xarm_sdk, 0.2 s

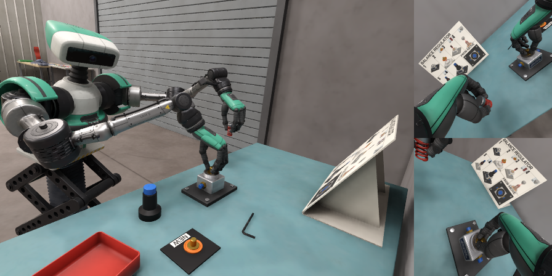R 674 -94 84, 0 0 -100, 97 26 0, 5, tips 15 36 124, 21 53 125, 4 58 125, -13 50 122, -27 52 110. L 675 132 153, 0 0 -100, -88 47 0, 15, tips 15 -30 124, 21 -60 126, 4 -60 126, -12 -53 122, -28 -55 109. Camera 849 -761 399, -27 91 -31, 95 31 7
right.set_servo_cartesian([674.3, -93.9, 84.3, -180.0, -0.1, 105.1])
right.set_gripper_position(42)
right.move_thumb(15.4, 35.8, 124.0)
right.move_index(20.9, 52.6, 125.0)
right.move_middle(3.7, 58.5, 125.2)
right.move_ring(-12.8, 50.2, 122.0)
right.move_little(-27.4, 52.2, 109.5)
left.set_servo_cartesian([675.2, 132.1, 153.1, -180.0, 0.0, -117.9])
left.set_gripper_position(131)
left.move_thumb(15.1, -30.0, 124.1)
left.move_index(20.9, -59.7, 125.7)
left.move_middle(4.1, -59.9, 126.1)
left.move_ring(-12.4, -53.2, 121.8)
left.move_little(-27.6, -55.0, 109.5)

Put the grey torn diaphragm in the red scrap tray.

right.set_servo_cartesian([674.7, -94.0, 90.8, -180.0, -0.1, 105.1])
right.set_gripper_position(0)
right.move_thumb(15.5, 39.6, 122.7)
right.move_index(21.1, 50.5, 124.3)
right.move_middle(3.9, 56.0, 124.2)
right.move_little(-27.0, 51.9, 109.5)
left.set_servo_cartesian([675.1, 132.0, 153.4, -180.0, 0.0, -117.9])
left.set_gripper_position(0)
left.move_thumb(15.3, -39.2, 122.0)
left.move_index(20.5, -55.1, 124.4)
left.move_middle(4.7, -54.8, 124.0)
left.move_ring(-12.4, -53.1, 121.8)
